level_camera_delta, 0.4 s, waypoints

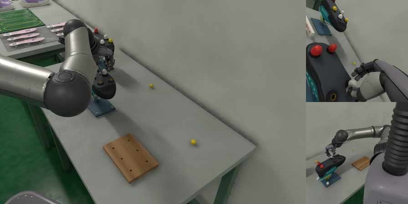R -171 430 754, 0 100 1, 60 -1 80, 23, tips 12 22 104, 20 57 105, 5 57 105, -9 33 56. Base. Camera 619, 1 61 80, 100 -2 0

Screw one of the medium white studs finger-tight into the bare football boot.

R503501498500481499489t500503500i500493500m500492500r500501499 B500501501
